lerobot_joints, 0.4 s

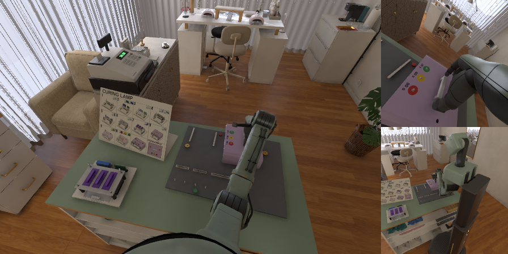R joints 38 35 77 9 -76 -12, 676 -395 116, 1 0 -100, 91 -41 1, 58, tips 20 3 149, 20 109 150, 8 52 89, -13 49 80. Torso joints 671. Base. Camera 110 -14 823, 69 -11 -72, -16 -99 0
{"j1.pos": 37.5, "j2.pos": 35.4, "j3.pos": 77.3, "j4.pos": 8.6, "j5.pos": -76.2, "j6.pos": -12.4, "grip.pos": 51, "thumb_x.pos": 19.9, "thumb_y.pos": 3.2, "thumb_z.pos": 148.8, "index_x.pos": 19.5, "index_y.pos": 109.0, "index_z.pos": 150.3, "middle_x.pos": 7.9, "middle_y.pos": 52.3, "middle_z.pos": 89.3, "ring_x.pos": -13.3, "ring_y.pos": 48.5, "ring_z.pos": 79.6, "t1.pos": 671.2, "forward.pos": 0.0, "left.pos": 0.0, "turn_left.pos": 0.0}

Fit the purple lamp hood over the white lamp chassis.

{"j1.pos": 37.5, "j2.pos": 35.3, "j3.pos": 77.2, "j4.pos": 8.7, "j5.pos": -75.7, "j6.pos": -12.5, "grip.pos": 44, "thumb_x.pos": 19.9, "thumb_y.pos": 10.2, "thumb_z.pos": 148.8, "index_x.pos": 19.5, "index_y.pos": 103.0, "index_z.pos": 150.3, "middle_x.pos": 7.9, "middle_y.pos": 52.8, "middle_z.pos": 88.9, "ring_x.pos": -13.3, "ring_y.pos": 48.5, "ring_z.pos": 79.7, "t1.pos": 671.2, "forward.pos": 0.1, "left.pos": 0.0, "turn_left.pos": 0.0}
